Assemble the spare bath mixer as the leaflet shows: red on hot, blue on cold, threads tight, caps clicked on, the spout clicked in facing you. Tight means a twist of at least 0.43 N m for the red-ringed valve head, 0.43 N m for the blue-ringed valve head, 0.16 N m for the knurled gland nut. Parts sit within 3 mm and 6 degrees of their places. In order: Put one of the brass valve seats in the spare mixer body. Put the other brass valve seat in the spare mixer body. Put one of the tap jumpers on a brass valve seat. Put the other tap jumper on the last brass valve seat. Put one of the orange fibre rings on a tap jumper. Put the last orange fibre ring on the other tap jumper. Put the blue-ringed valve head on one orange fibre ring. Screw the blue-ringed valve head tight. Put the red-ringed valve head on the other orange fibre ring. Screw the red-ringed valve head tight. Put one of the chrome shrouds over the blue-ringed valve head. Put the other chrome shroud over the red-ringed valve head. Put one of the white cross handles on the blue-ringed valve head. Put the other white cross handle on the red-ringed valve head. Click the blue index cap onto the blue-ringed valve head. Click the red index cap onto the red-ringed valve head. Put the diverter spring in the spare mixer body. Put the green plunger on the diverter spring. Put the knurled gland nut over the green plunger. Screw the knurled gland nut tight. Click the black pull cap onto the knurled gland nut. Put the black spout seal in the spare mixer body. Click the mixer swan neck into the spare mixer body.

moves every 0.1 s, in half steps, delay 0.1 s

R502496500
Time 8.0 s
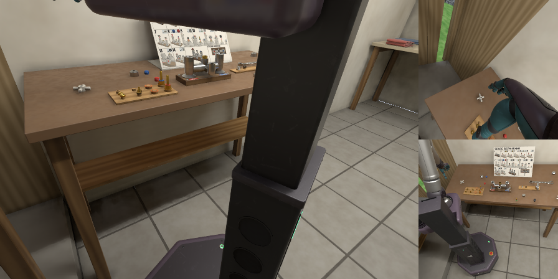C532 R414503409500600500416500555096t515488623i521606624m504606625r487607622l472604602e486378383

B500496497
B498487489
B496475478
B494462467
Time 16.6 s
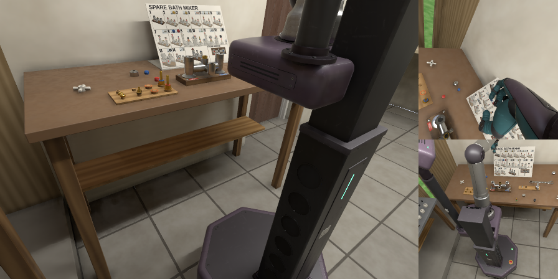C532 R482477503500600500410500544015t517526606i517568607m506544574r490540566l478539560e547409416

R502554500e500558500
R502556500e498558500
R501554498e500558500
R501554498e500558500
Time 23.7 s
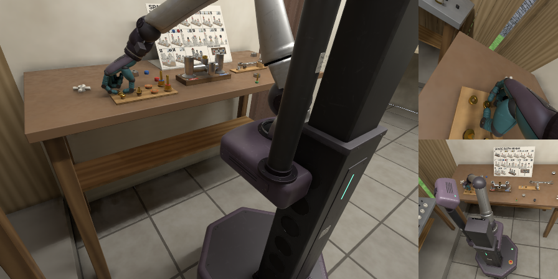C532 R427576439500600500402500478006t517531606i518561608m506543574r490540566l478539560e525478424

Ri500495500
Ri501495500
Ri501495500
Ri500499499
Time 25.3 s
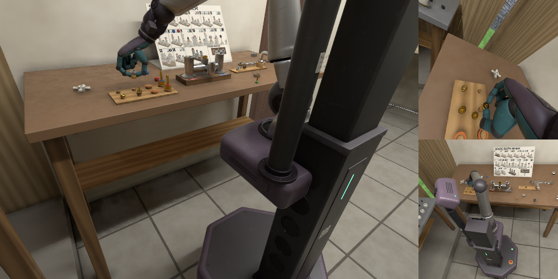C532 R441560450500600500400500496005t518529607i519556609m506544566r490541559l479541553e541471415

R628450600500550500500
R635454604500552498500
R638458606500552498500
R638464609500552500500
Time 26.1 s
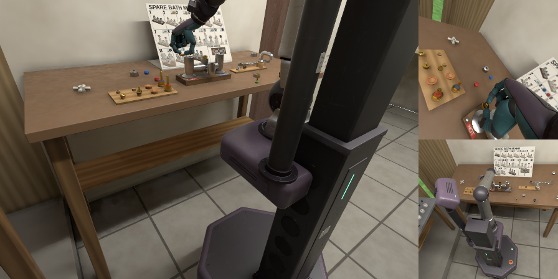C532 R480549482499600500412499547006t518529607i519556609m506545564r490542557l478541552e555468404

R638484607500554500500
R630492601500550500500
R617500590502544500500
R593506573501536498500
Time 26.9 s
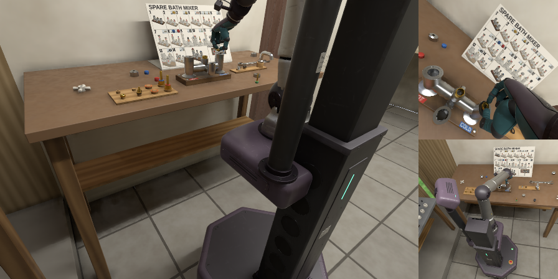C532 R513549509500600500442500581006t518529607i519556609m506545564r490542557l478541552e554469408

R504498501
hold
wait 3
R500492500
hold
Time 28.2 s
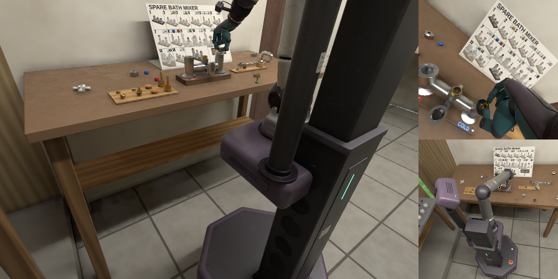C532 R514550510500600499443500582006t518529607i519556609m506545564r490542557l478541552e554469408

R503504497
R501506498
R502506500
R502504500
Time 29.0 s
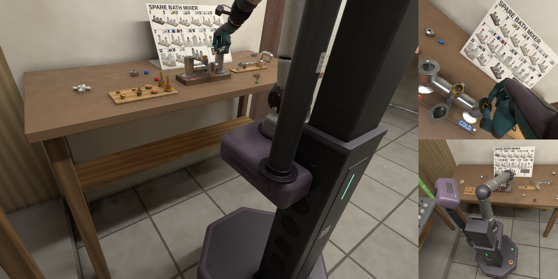C532 R515553509500600500443500582006t518529607i519556609m506545564r490542557l478541552e553469409

hold
hold
R501496498
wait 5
Rt499501499i500498499
Rt500499500i500499500
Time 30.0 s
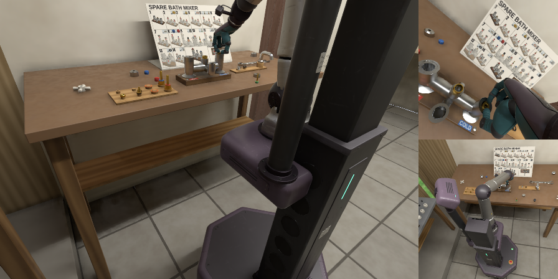C532 R515553509500600500443500582006t518529607i519557608m506545564r490542557l478541552e553469409

Rt500498500i500502500
Rt500495501i500505500
Rt500493500i499513500m500499503r500500502l500500502
R500496500t499497500i498514500m500499505l500500503
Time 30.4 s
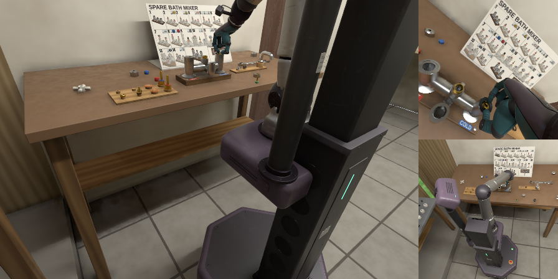C532 R515553509500600499443500582011t518526607i519559608m506545564r490542557l478541552e553469409

Rt500500499i498512499m500499507r500498506l500500503
Ri498508499m500500506l501497504
Ri500500499m500500505r500500503l501498503
Rt500501500i501496500r500500502l501499503
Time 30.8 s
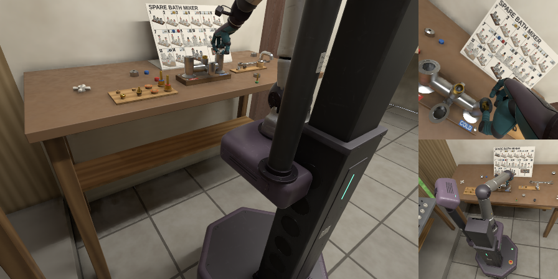C532 R514553509500600499443500582019t517525606i516574607m506543572r490540563l478539557e553469409

R502490500r500500502l500500502
R502482500i500497501r500500502
R502472500r500500502
R501462498
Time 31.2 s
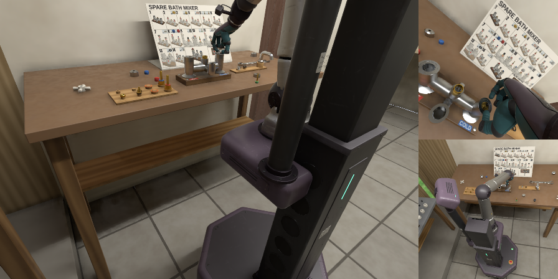C532 R515552509500600499443500582015t517525606i517569608m506543574r490541565l478539559e553469409

R501458498
R501462498
R502470500
hold
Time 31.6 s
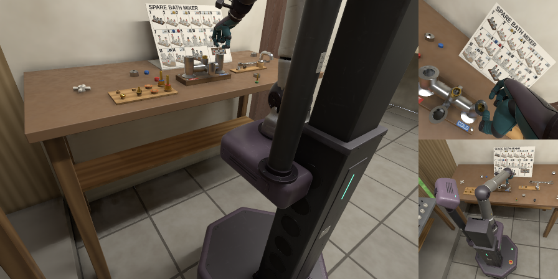C532 R514546509500600500443500582015t517525606i517569608m506543574r490540566l478539559e554468407

hold
hold
hold
R491488490
R480480478
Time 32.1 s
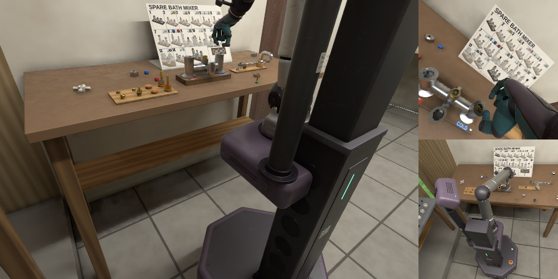C532 R515545509500600499443500582015t517525606i517569608m506543574r490540566l478539559e554468407

R457476457
R436478437
R414484413
R396486399
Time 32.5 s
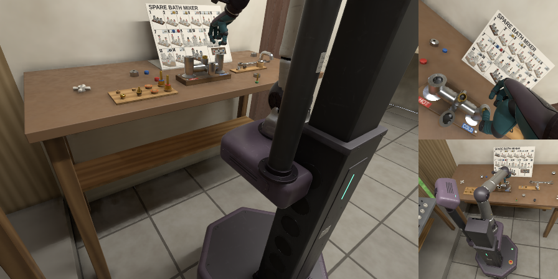C532 R509543504500600499443500582015t517525606i517569608m506543574r490540566l478539559e556468403

R385492387
R381496384
R380502382
R380504382
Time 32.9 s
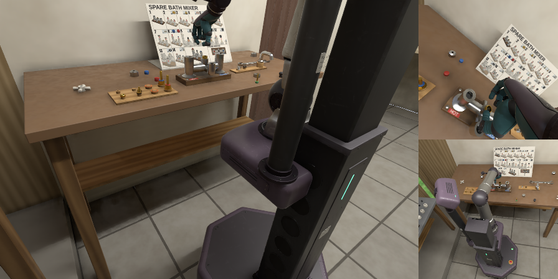C532 R492542488500600500443500582015t517525606i517569608m506543574r490540566l478539559e560468397

R380508380
R380512380
R380516382
R380518382
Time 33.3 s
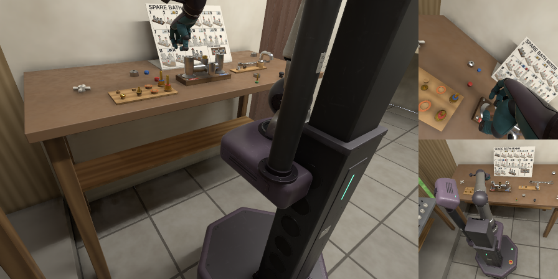C532 R470545467500600500443500582015t517525606i517569608m506543574r490540566l478539559e558468399

R381524384500500500500
R381528384
R383536388
R389544392
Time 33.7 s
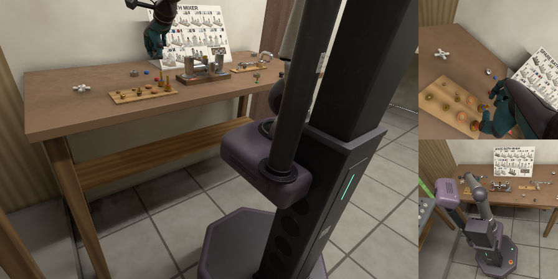C532 R453548451501600500443500582015t517525606i517569608m506543574r490540566l478539559e552468404

R406552405
R424558421
R448556446
R470548468
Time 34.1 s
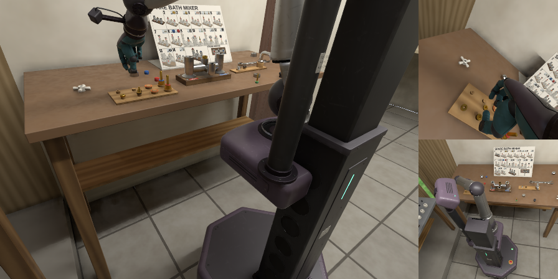C532 R436558434501600500443500582015t517525606i517569608m506543574r490540566l478539559e535472409

R486532485
hold
hold
hold
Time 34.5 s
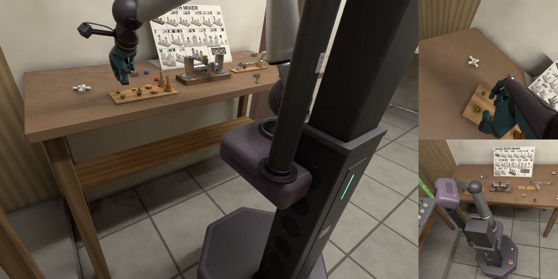C532 R433563431500600500443500582015t517525606i517569608m506543574r490540566l478539559e531473410

hold
hold
hold
R504498501
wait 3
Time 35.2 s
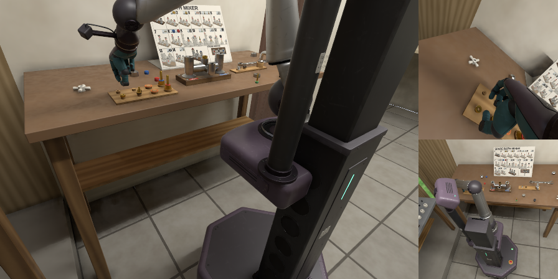C532 R433564431500600500443500582015t517525606i517569608m506543574r490540566l478539559e531473410

hold
R504512499
R505528497
R505542497502500501500
R503546497
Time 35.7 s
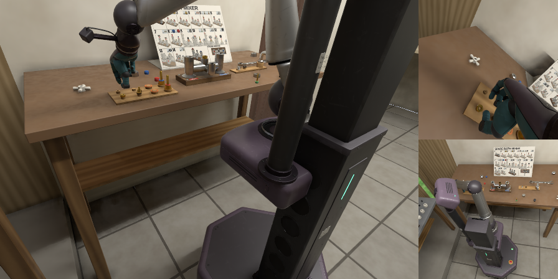C532 R433566431500600500443500582015t517525606i517569608m506543574r490540566l478539559e531473410

R503538497
R502530500500500500500
R502516500
hold
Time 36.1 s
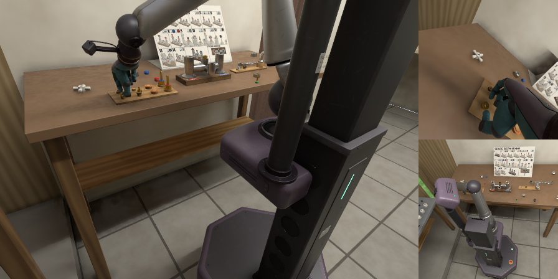C532 R433573431500600501443499582015t517525606i517569608m506543574r490540566l478539559e528474410

hold
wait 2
Rt500504500i501495500
hold
Rt500504500i501495500
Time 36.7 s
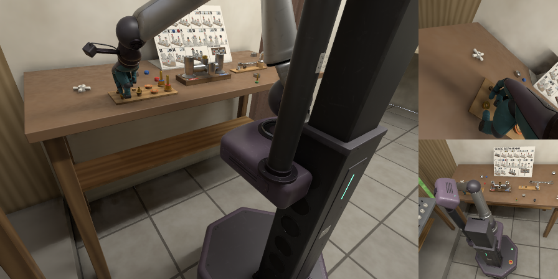C532 R433574431500600501443499582014t517526606i517568608m506543574r490540566l478539559e527475410

Ri500495500
Rt500502500i500495500
Rt500498500i500495500
Rt500496500i501495500
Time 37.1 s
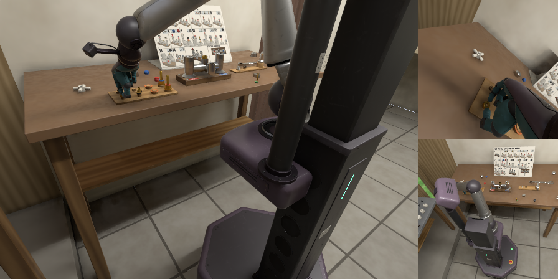C532 R433574431500600501443499582007t517530606i518561608m506543574r490540566l478539559e527475410

Ri501495500
Rt500502500i500498499r500500499
Rt500506498i500497497m500500497r500500497l501501498
hold
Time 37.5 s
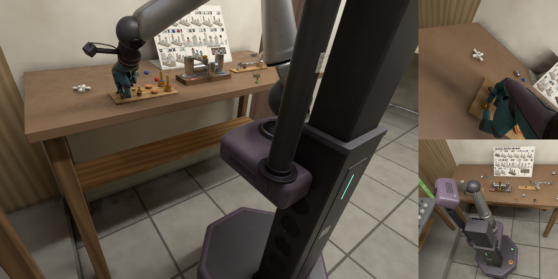C532 R433573431500600501443499582008t517527606i519558609m506543574r490540566l478539559e527475410

Rt501504499i501496498m500500497r500500497l501500497
Rm500500497r500500497l500500498
Rm500500497l500500498
Rt500502498m500500497r500500497l500500498
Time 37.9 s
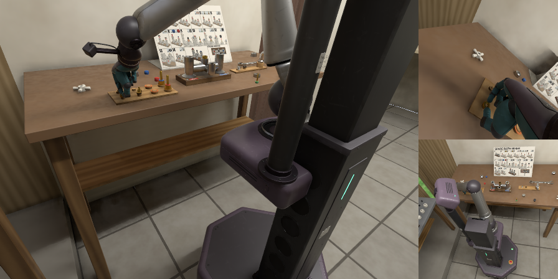C532 R433573431500600501443499582004t518532607i518559608m506543570r490540562l479539556e527474410

Rm500500497l501501498
hold
Rm500501498r500501498l500501498
R502492500
R502484500
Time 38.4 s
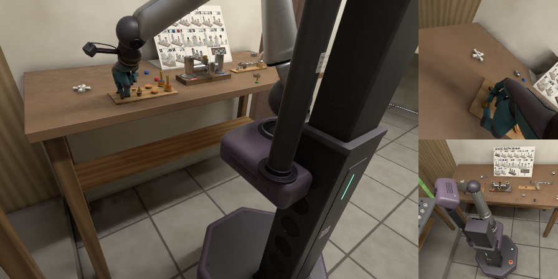C532 R433573431500600501443499582004t518532606i518559608m506544566r490541559l479541553e527475410

R504472501m500500499r500501499
R508456506
R516444515
R527436527
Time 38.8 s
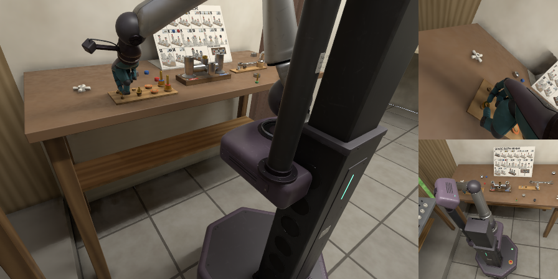C532 R434569431500600501443499582005t518532606i518559609m506544565r490542558l478541552e530473410

R541434542
R554432557
R569434574
R582436588500502500500
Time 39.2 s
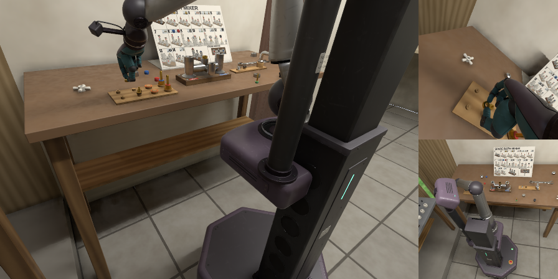C532 R438561437500600501443499582005t518532606i518559609m506544565r490542558l478541552e537471409

R595440601
R604444611
R610452618
R611458622
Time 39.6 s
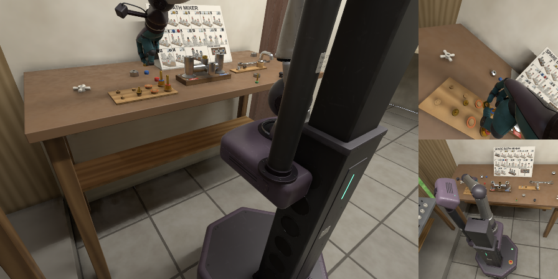C532 R452552452500600500444500583005t518532606i518559609m506544565r490542558l478541552e550469405

R613468624
R613476624
R607486617
R596494603
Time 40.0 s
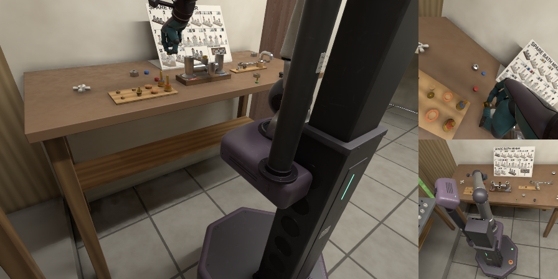C532 R469547471500600500444500583005t518532606i518559609m506544565r490542558l478541552e556468401

R576504581
R554514557
R535516535
R518510516
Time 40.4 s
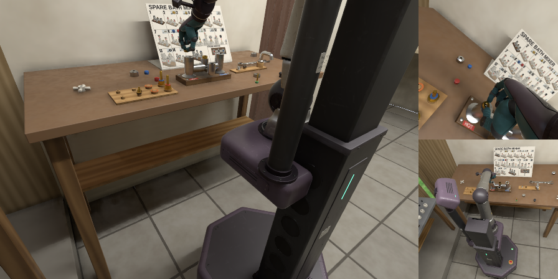C532 R482547485500600500444500583005t518532606i518559609m506544565r490542558l478541552e556468401

hold
hold
hold
hold
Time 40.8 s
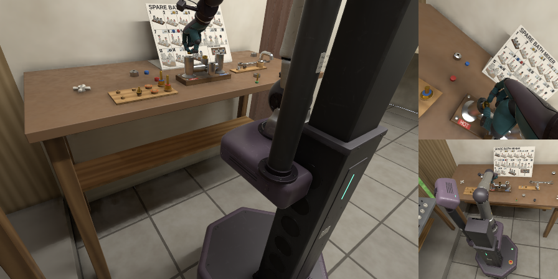C532 R484549488500600501444500583005t518532606i518559609m506544565r490542558l478541552e556468402

Rt499502499i501494497
hold
hold
hold
R500494500
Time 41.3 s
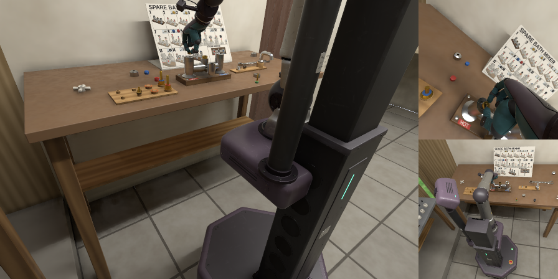C532 R484549488500600501444500583005t517532607i518559609m506544565r490542558l478541552e556468402

R499496502
R499500502
R500504502
R500508500
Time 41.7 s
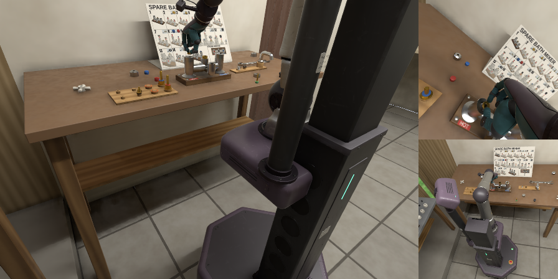C532 R484550488500600501444500583005t517532607i518559608m506544565r490542558l478541552e556468402

R502510500
R502508500
R502506500
R502504500
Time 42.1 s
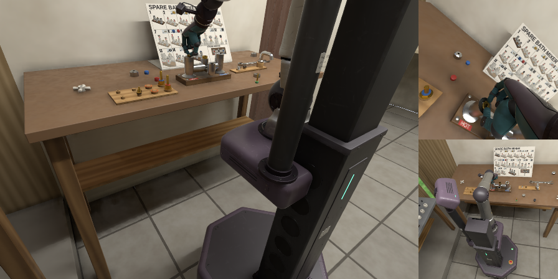C532 R484552488500600500444500583005t517532607i518559608m506544565r490542558l478541552e555468403

R502502500
R502500500
hold
hold
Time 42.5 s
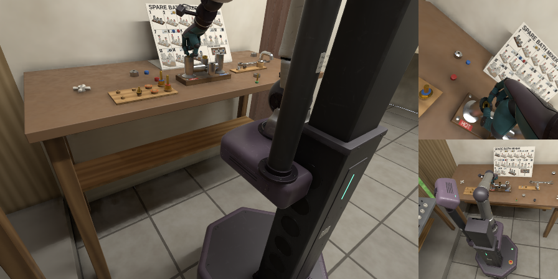C532 R484553488500600501444499583005t517532607i518559608m506544565r490542558l478541552e555468404

R502496500i501496498
R502494500t500501499i500499499
Rt500499500i500501500
R502492500t500496501i500503500
R502486500t500494500i500505500
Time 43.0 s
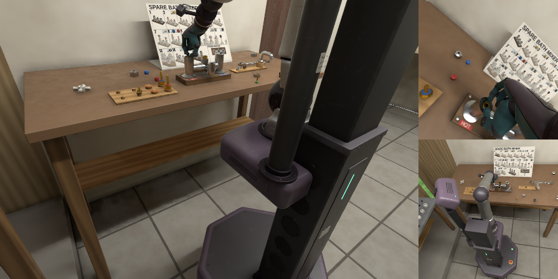C532 R484553488500600500444500583005t517531607i518559608m506544565r490542558l478541552e555468404

R502476500t500494500i499510500m500499504r500500502l500499502
R502466500t500497499i499507500m500500506l501498503
R502458500m500499507r500499506l500499505
R502460500i499501499m500500505
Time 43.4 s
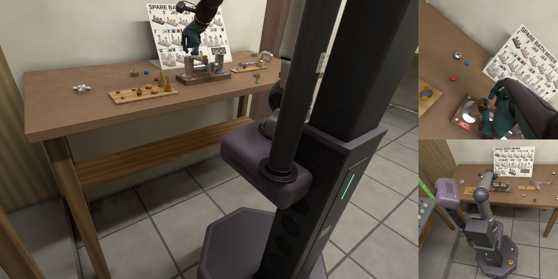C532 R484550488500600501444500583016t517525607i518568608m506544569r490542560l479539555e555468403

R502466500m500500504r500499505l500500503
R502476500r500500502
Rr500500502l501500502
hold
